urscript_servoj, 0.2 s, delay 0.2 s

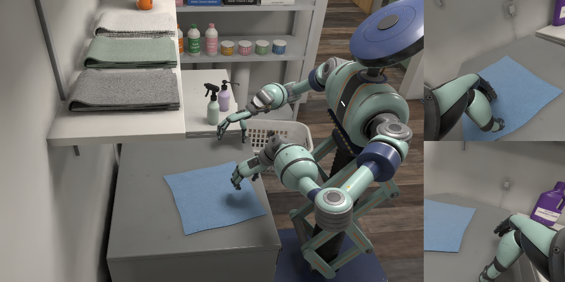R joints 17 45 -29 135 23 -72 62, 485 -163 56, 21 35 -91, 98 -8 19, 90, tips 15 -6 125, 21 99 126, 4 100 125, -13 99 122. L joints 83 45 -94 130 45 -80 101, 473 105 69, -3 -19 -98, -99 -14 6, 48, tips 15 -16 124, 21 -78 125, 4 -78 126, -12 -79 121. Torso joints 389. Camera 721 1072 1036, -9 -78 -62, -99 10 2
servoj([0.2993, 0.7816, -0.4997, 2.3547, 0.4069, -1.2650, 1.0869]) # right
rq_move(15) # right
set_thumb([0.015, -0.006, 0.125]) # right
set_index([0.021, 0.099, 0.126]) # right
set_middle([0.004, 0.100, 0.125]) # right
set_ring([-0.013, 0.099, 0.122]) # right
servoj([1.4457, 0.7900, -1.6386, 2.2664, 0.7817, -1.4031, 1.7707]) # left
rq_move(128) # left
set_thumb([0.015, -0.016, 0.124]) # left
set_index([0.021, -0.078, 0.125]) # left
set_middle([0.004, -0.078, 0.126]) # left
set_ring([-0.012, -0.079, 0.121]) # left
set_torso([0.389])

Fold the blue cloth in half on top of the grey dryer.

servoj([0.6339, 0.5316, -0.7618, 2.1976, 0.4263, -1.5861, 0.9119]) # right
rq_move(16) # right
set_middle([0.004, 0.099, 0.125]) # right
servoj([1.4746, 0.8856, -1.6991, 2.3389, 0.7509, -1.5006, 1.7503]) # left
rq_move(127) # left
set_thumb([0.014, -0.015, 0.124]) # left
